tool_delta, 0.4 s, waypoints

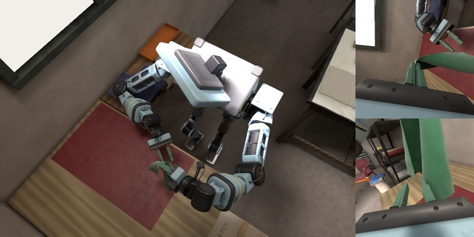R -53 1142 329, 37 24 -90, -92 -3 -39, 33. L -58 924 243, -67 44 60, 33 90 -29, 2. Base. Camera 1364, 0 90 44, 100 0 0

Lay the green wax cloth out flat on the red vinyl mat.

R510503498503502504500 L500500500500500500499 B500500500
